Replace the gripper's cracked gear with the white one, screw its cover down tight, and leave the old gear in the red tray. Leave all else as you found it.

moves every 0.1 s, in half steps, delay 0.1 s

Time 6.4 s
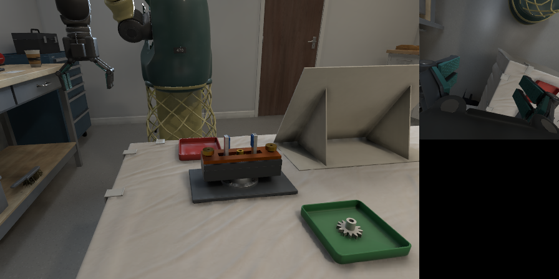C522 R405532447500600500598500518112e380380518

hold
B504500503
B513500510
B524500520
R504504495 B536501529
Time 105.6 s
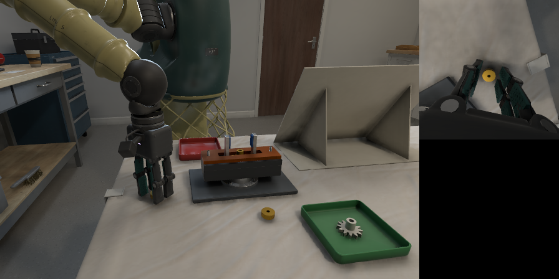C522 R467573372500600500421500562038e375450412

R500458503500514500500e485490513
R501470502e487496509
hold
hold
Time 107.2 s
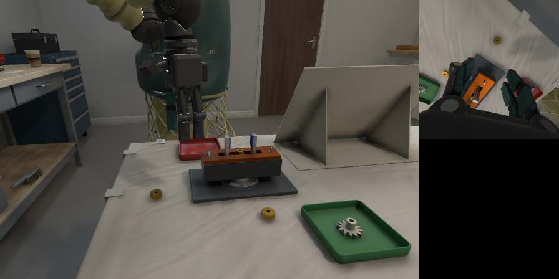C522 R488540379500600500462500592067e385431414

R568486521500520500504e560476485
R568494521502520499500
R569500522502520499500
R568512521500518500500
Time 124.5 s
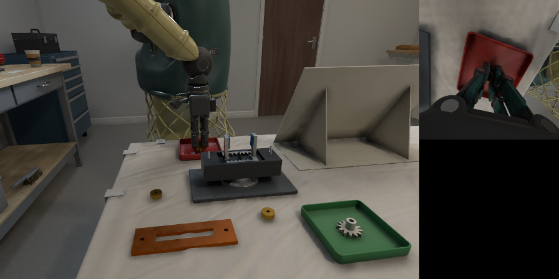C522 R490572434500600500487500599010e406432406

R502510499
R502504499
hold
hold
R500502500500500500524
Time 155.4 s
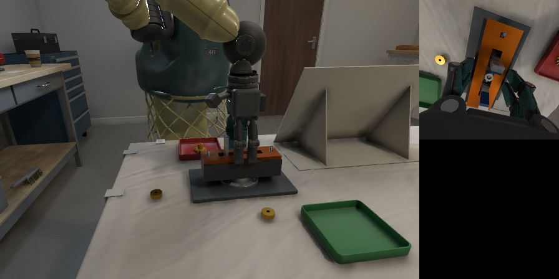C522 R515557387500600500486500599070e417431404

R503454500e488482511
R502448499e484482511
R500448500e482480513
R500466500e491486509
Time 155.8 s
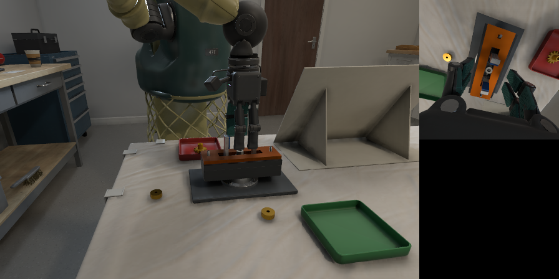C522 R515546387501600500486500599070e413426407

R501488502e500496503
Re502502499
hold
hold
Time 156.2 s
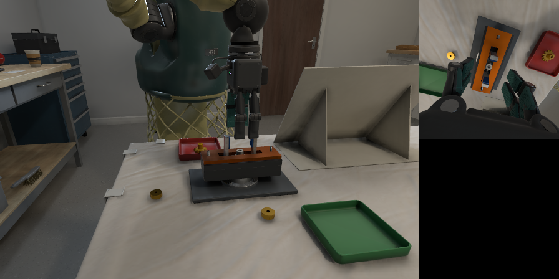C522 R515544387500600500486500599070e413426407

hold
R474486494500492500494
R446472486500482500489
R430472483500478500500e422508518
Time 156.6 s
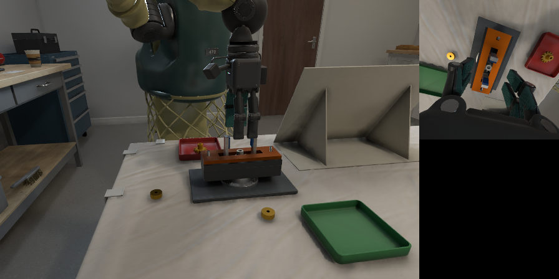C522 R511542386500600500482500598059e406425409

R429484482500478500497e424516517
R430496480498478501500e427518517
R430502480498478501497e431522517
R428506484501480502500e434524517
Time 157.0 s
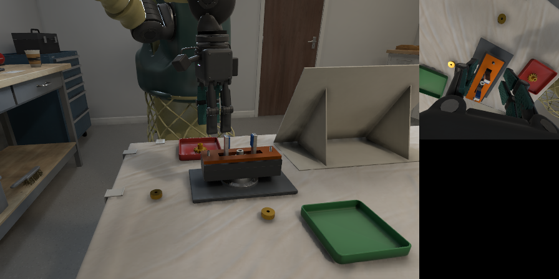C522 R498539382501600500467500595055e393428412

R430510483501480502497e437526518
R433516481500478500500e438530519
R434522483498474501496e444532517
R440532484500470503500e455532512
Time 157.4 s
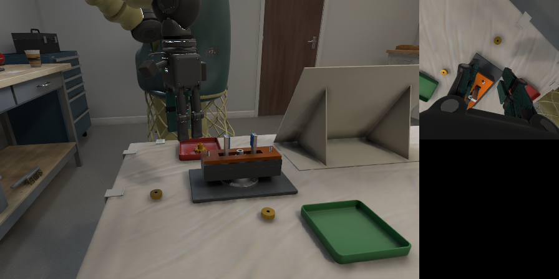C522 R482541378501600500452500588049e378434416

R449542482501468502497
R459554483500468500500
R466562487498468501500
R478568493498474501497e494532492
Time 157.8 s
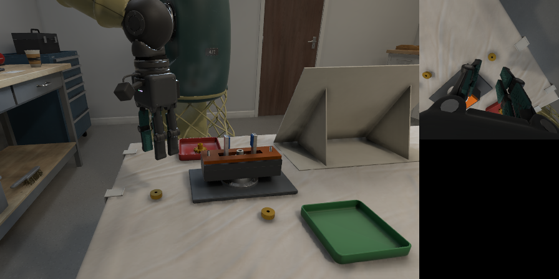C522 R469552374500600500430500572042e370443417

R488572496500482500496
R493572497500488500500
R499566498
R504546502499498498500
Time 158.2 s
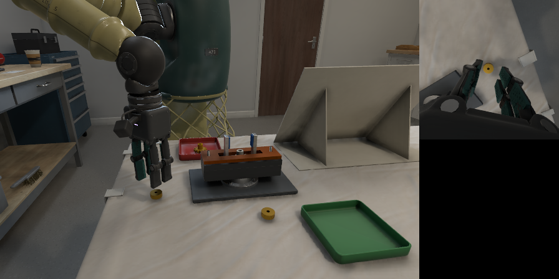C522 R466566373500600501422499562038e372448414

R504526502
R503514500e504510495
R502510499498500501500e502510496
R500506500e503504498
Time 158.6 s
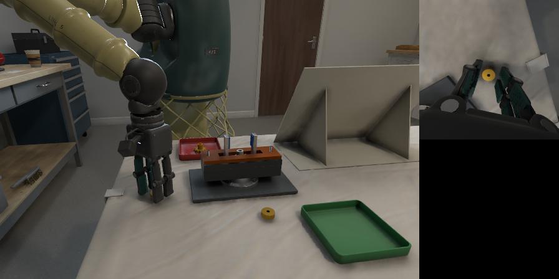C522 R467574373500600500421500562038e374451412

hold
hold
hold
R502498499500500500494
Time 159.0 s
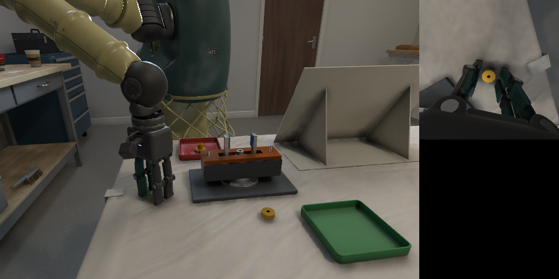C522 R467575373500600500421500562038e375451412

hold
hold
hold
R501500502500500500481
